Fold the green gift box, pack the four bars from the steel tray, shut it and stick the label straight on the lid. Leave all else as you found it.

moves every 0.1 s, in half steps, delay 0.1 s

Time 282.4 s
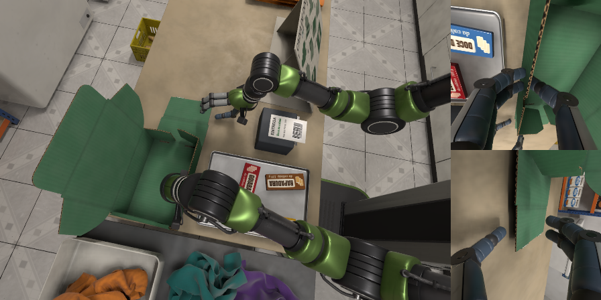C569 R499667346422562497438421497059t500461645i512537646m488537646e615634331 L482657281497599517402494517000t500507645i512493646m488492646e578627236

hold
hold
R490498504
R478498506
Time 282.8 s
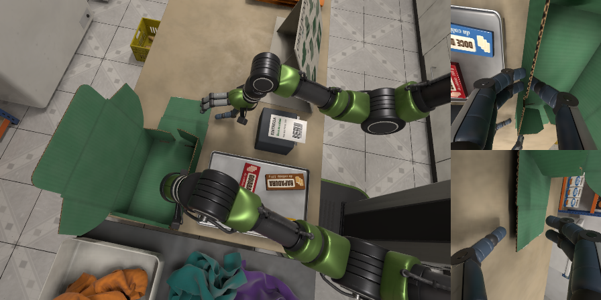C569 R499667346422562497438421497059t500461645i512537646m488537646e615634331 L482657281497599517402494517000t500507645i512493646m488492646e578627236

R467498508
R463500509
R461500507
R461496507
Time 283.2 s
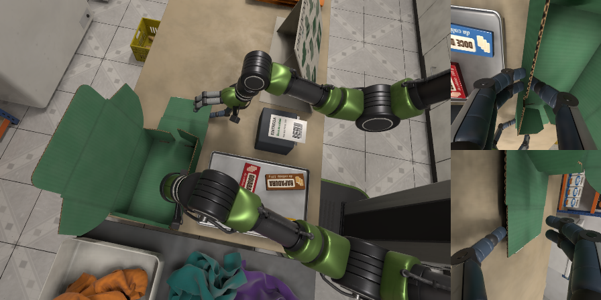C569 R492667347422562497438421497059t500461645i512537646m488537646e610632332 L482657281497599517402494517000t500507645i512493646m488492646e578627236

R467496508
R471494506
R480492504 L503508497
R489490502 L506518498
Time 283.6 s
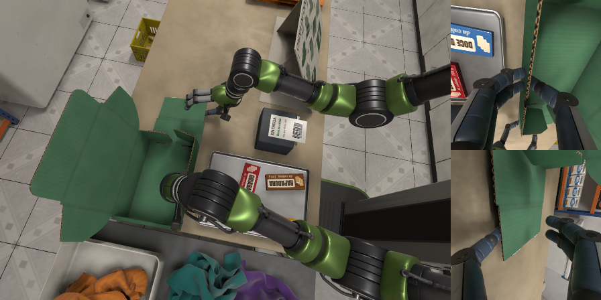C569 R486666349422562497438421497059t500461645i512537646m488537646e604629333 L482657281497599517402494517000t500507645i512492646m488493646e578627236

R496488501 L507526496
R500488500 L509528498
R503488497 L507528496
R502488496 L507528496
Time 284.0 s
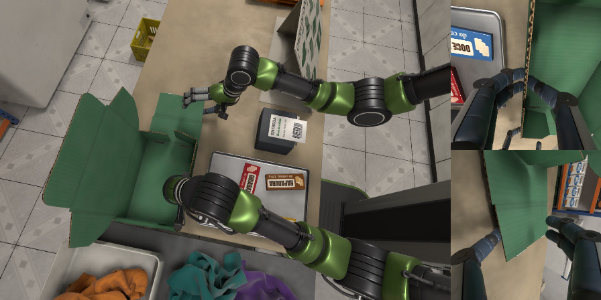C569 R485665349422562497438421497059t500461645i512537646m488537646e602627334 L483662281497599517402494517000t500506644i512492646m488493646e579628236

R502488496 L507524496
R500488497 L507524499
Rt500501500
hold
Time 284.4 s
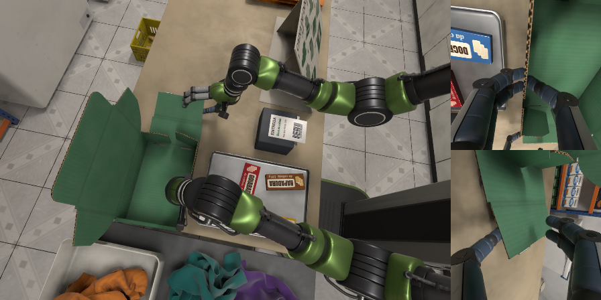C569 R485663349421562497438421497060t500460646i512537646m488537646e602627334 L483664281496598517402493517000t500506644i512492645m488493646e581629235

hold
Rt500502500 L504522499
hold
R499498498 L506522498
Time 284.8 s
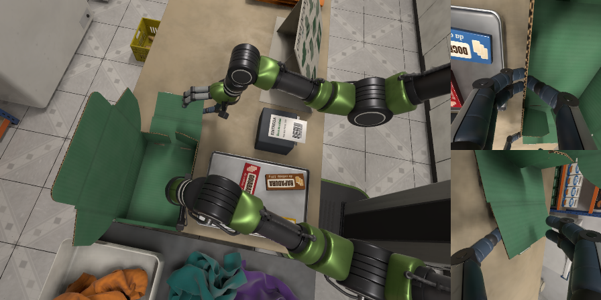C569 R485663348421562497438421497060t500460646i512537646m488537646e602627334 L483664281496598517402493517000t500506643i512492645m488493646e581629235

R497500500t500502500
hold
hold
Rt500502500
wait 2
R491494502
R483492504
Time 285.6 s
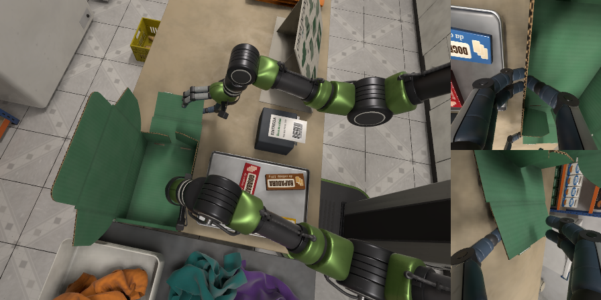C569 R485663349421562497438421497059t500461646i512537646m488537646e601627334 L483664281496598517402493517000t500506643i512492645m488493646e581629235

R477490504t500502499
R476490502500498500500
R477486501500496500500
R482482500500494500500t500502500
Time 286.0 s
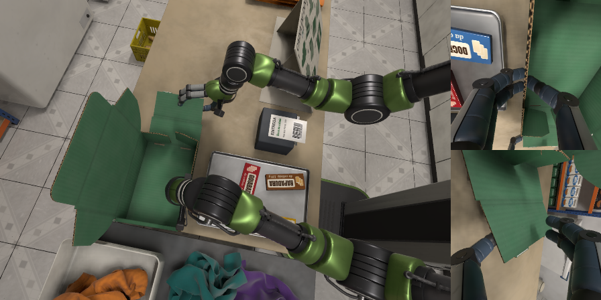C569 R481662349421562496438421497059t500461645i512537646m488537646e598625334 L483664281496598517402493517000t500506643i512492645m488493646e581629235

R487476498500492503500
R493474495500490503500
R495470491500488506500
R498472489500484506500t500501501
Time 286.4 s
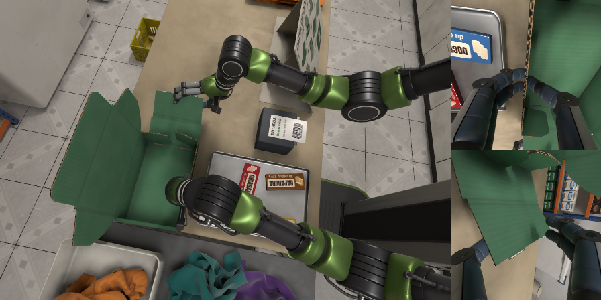C569 R479658349421561493439421494058t500462645i512537646m488537646e596623335 L483664281496598517402493517000t500506643i512492645m488493646e581629235

R500472484500484506500t500500501
R500472482498484504500
R499468477498482504500
R498464473498478504500
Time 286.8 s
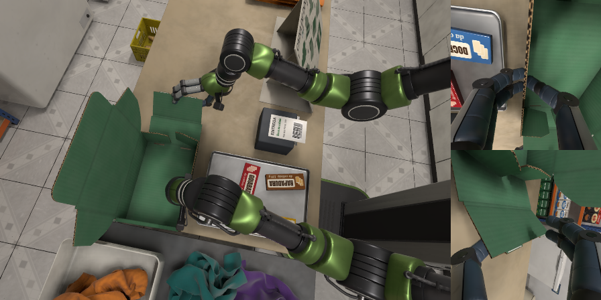C569 R479653347420558485443419489060t500460646i512537646m488537646e596623336 L483664281496598517402493517000t500506643i512492645m488493646e581629235

R497462469498478507500
R498466467497478508500t500504499
R499476474
Rt500504499
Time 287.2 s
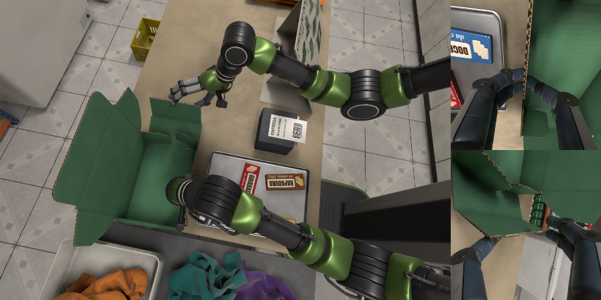C569 R478647341420554474448416483060t500460646i512537646m488537646e595623336 L483664281496598517402493517000t500506643i512492645m488493646e581629235

R499496493498498501500
hold
hold
R500500500
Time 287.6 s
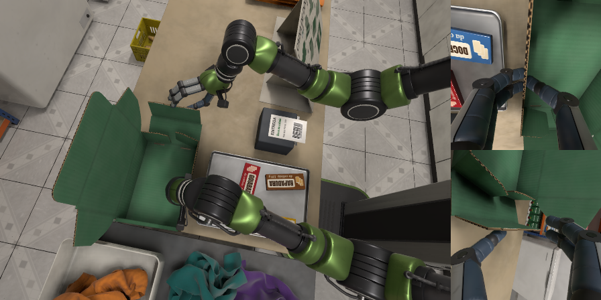C569 R478645340421553471450415482058t500462645i512537646m488537646e595623336 L483664281496598517402493517000t500506643i512492645m488493646e581629235

R502502499503498500500t500506500i500495500m500495500
R503508497509496498500t500505500
R505512496514492498500t500505500i500495500m500495500
R503512495517492498500t500505500i500495500m500495500
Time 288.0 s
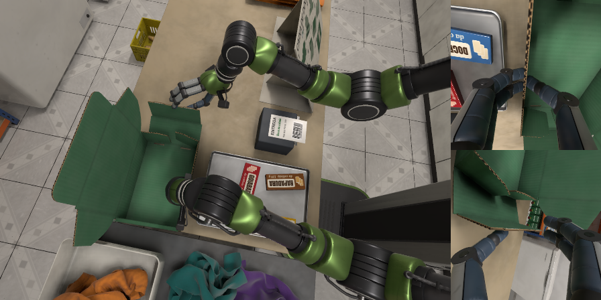C569 R479646340421554471450416478051t500465645i512534647m488534646e595623336 L483664281496598517402493517000t500506643i512492645m488493646e581629235

R503512495519490497500t500505500i500495500m500495500
R502510493524488498500t500502500i500498500m500498500
R501510492529484496500t500510498i500492499m500492499
R499512490533482495500t500517495i500486497m500486497
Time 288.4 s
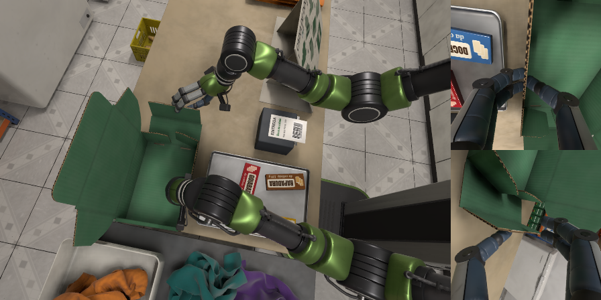C569 R479648339424559473451421464042t500471645i512529647m488529646e595623334 L483664281496598517402493517000t500506643i512492645m488493646e581629235

R499512490533482495500t500499500i500499500m500499500
R498512489533484495500t500493502i500505501m500505501
R499512490533484495500t500489503
R498514489533484495500t500493502
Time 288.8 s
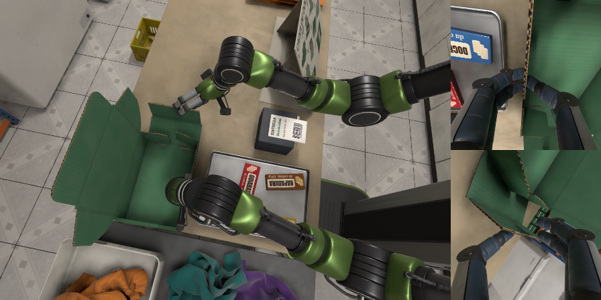C569 R479650338428566478454431443036t500472645i512526646m488526646e594622331 L483664281496598517402493517000t500506643i512492645m488493646e581629235

R496514490531482497500t500496501i500501500
R498514489531482497500
R499514490533482495500t500501500
R502514490533484495500t500502500
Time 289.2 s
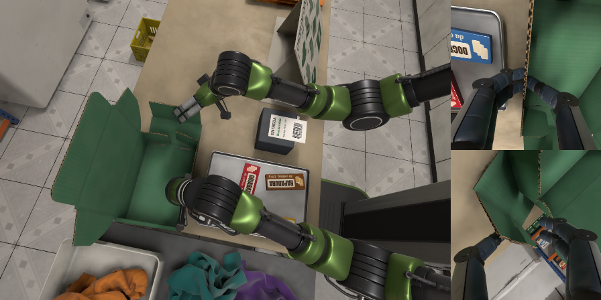C569 R479652336432571483460445426044t500466646i512528646m488528646e593622328 L483664281496598517402493517000t500506643i512492645m488493646e581629235

R502516490533484495500t500503500
R501518492531484497500t500504499
R501518492531482497500t500504499
R500518494531482497500t500504499
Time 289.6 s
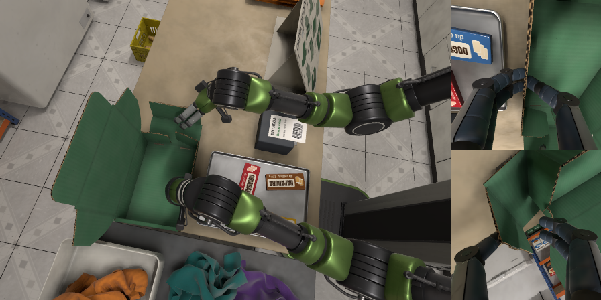C569 R479655335435576491468462413043t500468646i512528646m488528646e594623325 L483664281496598517402493517000t500506643i512492645m488493646e581629235

R502518493533482495500t500504499
R500518494533482495500t500504500
R500516494533484495500t500504500
R500516494533482498500
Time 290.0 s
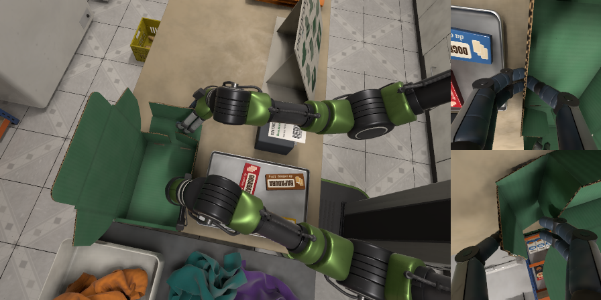C569 R479658335438578500477482404041t500470646i512528646m488528646e595623322 L483664281496598517402493517000t500506643i512492645m488493646e581629235

R501514492527486498500
R501510486517490498500
R500506479507496499500
R498502476t500504499
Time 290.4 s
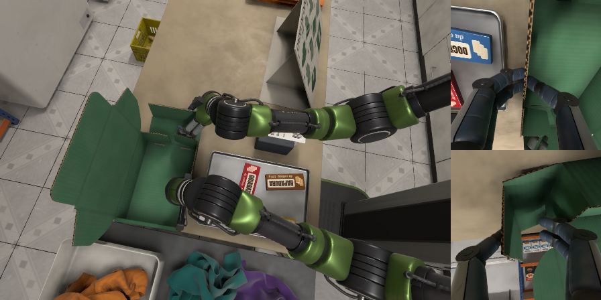C569 R479660333439579507485496401040t500470646i512528646m488528646e596624320 L483664281496598517402493517000t500506643i512492645m488493646e580629235

R497500479
R498500486
hold
hold
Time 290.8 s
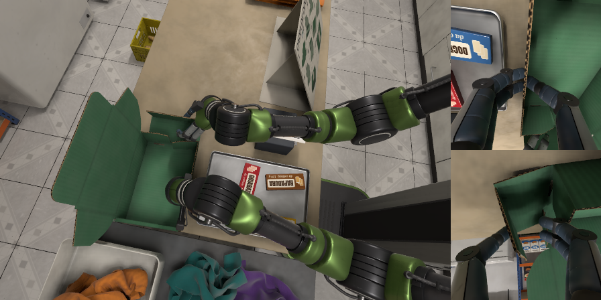C569 R479659330439579507485497401039t500471645i512527646m488528646e596624319 L483664281496598517402493517000t500506643i512492645m488493646e581629235

Rt500503500i500501501
hold
R498498494497500500500t500495500i500509500m500506500
R492490491493500501500t500494500i500510500
R490484488490500501500t500494499i500510499
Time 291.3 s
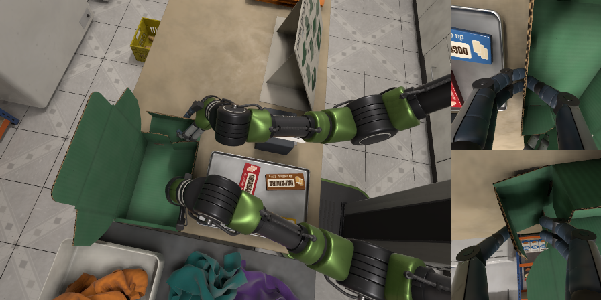C569 R479659330439579507485497401042t500470646i512529647m488529646e596624319 L483664281496598517402493517000t500506643i512492645m488493646e581629235

R491478487487500500500
R494476487487500500500t500499500i500503500
R495476488486500499500
R498478489484500500500t500507500i500495500m500495500
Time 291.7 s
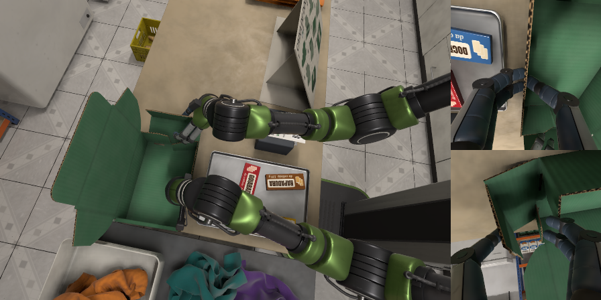C569 R478656328438579501485490402056t500462645i512538646m488534646e594623319 L483664281496598517402493517000t500506643i512492645m488493646e581629235

R498480489482500500500t500515498i500489499m500490499
R500482487480500501500t500521495i500484497m500485497
R498482489480500501500t500498500i500501500m500505500
R498482489480500501500t500491501
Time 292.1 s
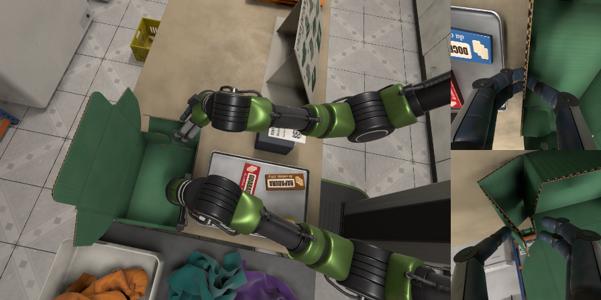C569 R477652326438578493485479403037t500473644i512528645m488525645e593622320 L483664281496598517402493517000t500506643i512492645m488493646e581629235

R498480489480500501500t500487503
R498480489480498501500t500492501
R497482487477498501500
R495484485476498500500t500499500
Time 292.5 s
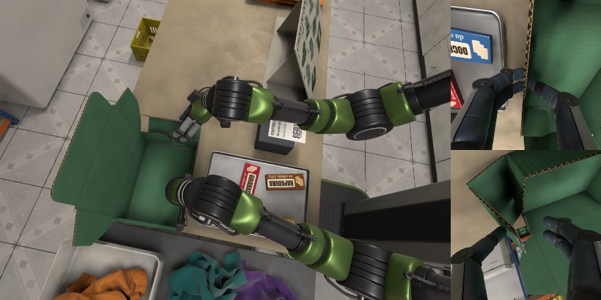C569 R477649323437576483485467407056t500461646i512534646m488534646e593622321 L483664281496598517402493517000t500506643i512492645m488493646e581629235

R497484484476498500500t500503500
R497484484476498500500t500504500
R497484484474498501500t500505500
R497486484474498501500t500506499
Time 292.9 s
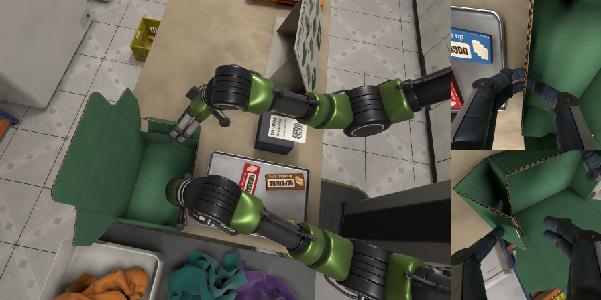C569 R476646321438573471486454412058t500459646i512534646m488534646e591621323 L483664281496598517402493517000t500506643i512492645m488493646e581629235

R497490481477498501500
R497492479479498500500t500505499
R497492479479498500500t500504500
R496492480479496500500
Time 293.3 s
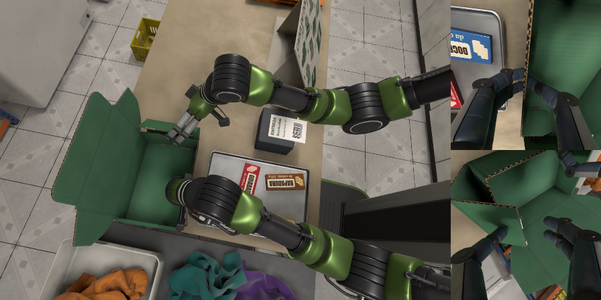C569 R476643317437567461488442420053t500464645i512534646m488534646e591620325 L483664281496598517402493517000t500506643i512492645m488493646e581629235

R496494480479496500500
R496494480479496500500
R496496477482498500500
R495498476483496499500
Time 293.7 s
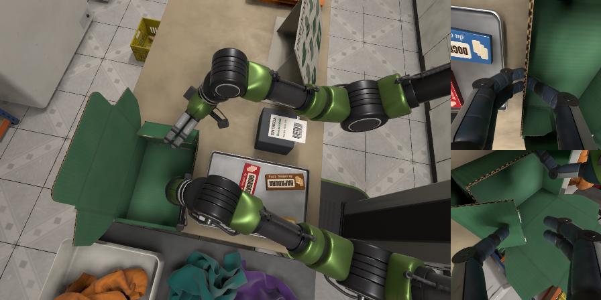C569 R475642314439562451489432428051t500466645i512534646m488534646e590620326 L483664281496598517402493517000t500506643i512492645m488493646e581629235

R493502474483496499500
R493502477486496499500t500500501
R495502485490498501500t500499500
hold
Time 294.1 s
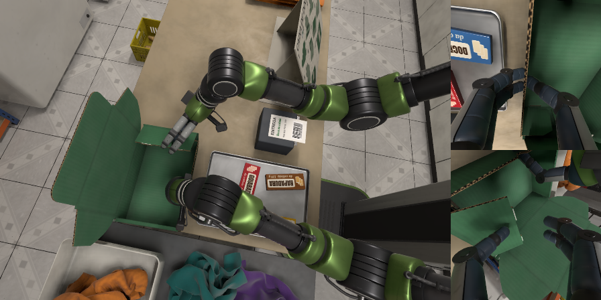C569 R474641309440557444490425435051t500467645i512534646m488534646e589619326 L483664281496598517402493517000t500506643i512492645m488493646e581629235

Rt500498500
hold
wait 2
Rt500498500
R502504499
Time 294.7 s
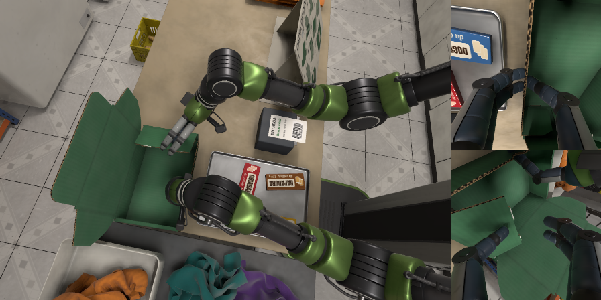C569 R474641308440555442491423436051t500466645i512534646m488534646e589619326 L483664281496598517402493517000t500506643i512492645m488493646e581629235

hold
Rt500498500
hold
hold
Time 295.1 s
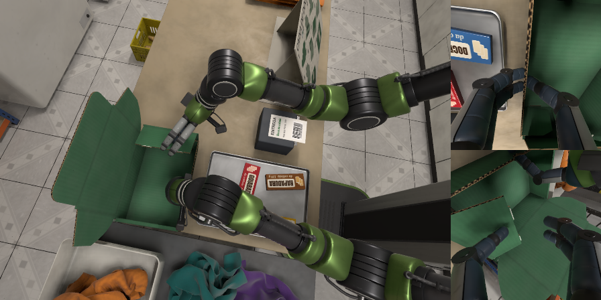C569 R474642308440555442491423436052t500465645i512534646m488534646e589619326 L483664281496598517402493517000t500506643i512492645m488493646e581629235

R502500509494504502500t500502500i500499500m500499500
R503500519487510506500t500511498i500492499m500492499
R507500526482512510500t500520495i500485497m500485497
R507498526481514514500t500524493i500481496m500481496
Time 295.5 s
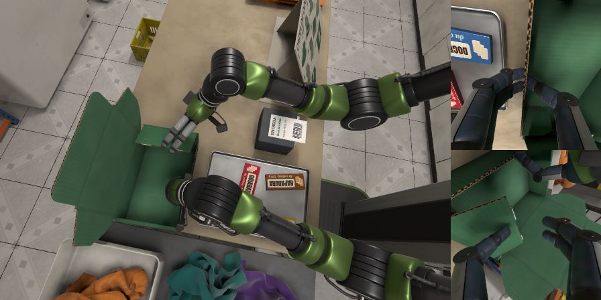C569 R474642310437551442490420440042t500471644i512530646m488530646e590620327 L483664281496598517402493517000t500506643i512492645m488493646e581629235

R508498525481514514500t500492502i500504501m500504501
R507496526481514514500t500481505m500510503
R504500526481512511500t500476506
R505504527481512509500t500484502i500505501m500505501
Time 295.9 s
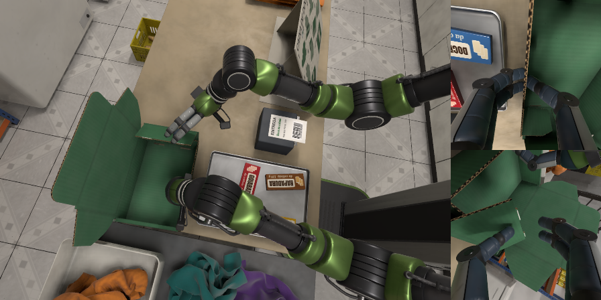C569 R476641315428539442492413451041t500471645i512528646m488528646e597624330 L483664281496598517402493517000t500506643i512492645m488493646e581629235

R505504527481514509500t500490501
R505506527481514509500
R505504527481514509500t500498500
R507504526479514510500t500500499
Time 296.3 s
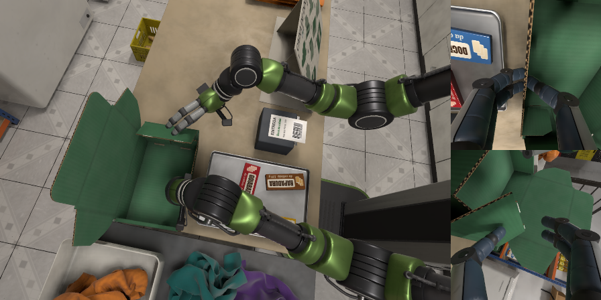C569 R476641320421528445494408462054t500460647i512531646m488531647e601627331 L483664281496598517402493517000t500506643i512492645m488493646e581629235

R507508523478514508500t500502500
R505512524478516508500t500502500
R507516523477516507500t500503500
R507518520477516507500t500502500
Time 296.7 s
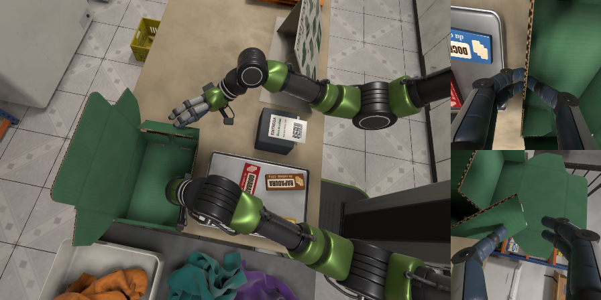C569 R477642325415517449496403475050t500464646i512531646m488531647e606630333 L483664281496598517402493517000t500506643i512492645m488493646e581629235

R506520519480514507500t500502500
R503518516484510506500t500501500
R502516511487508503500t500501500
R502514511491508502500
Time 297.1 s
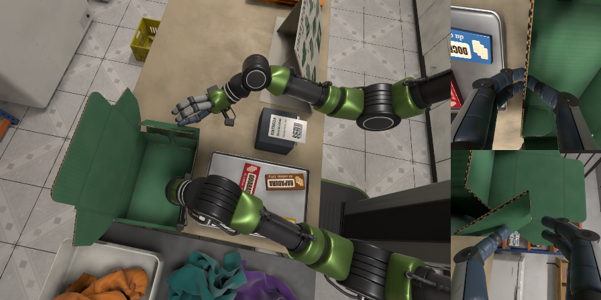C569 R478646329411507455498401488046t500468646i512531646m488531647e611632333 L483664281496598517402493517000t500506643i512492645m488493646e581629235

R501516507t500499500
R500518506
R500518503
R500516503502500499500t500497500
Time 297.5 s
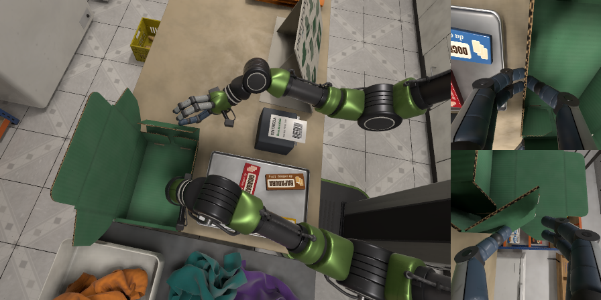C569 R478648330410505457499400491044t500470645i512531646m488531647e612632333 L483664281496598517402493517000t500506643i512492645m488493646e580629235

R501512502t500496500
hold
Rt500494501
hold
Rt500494501
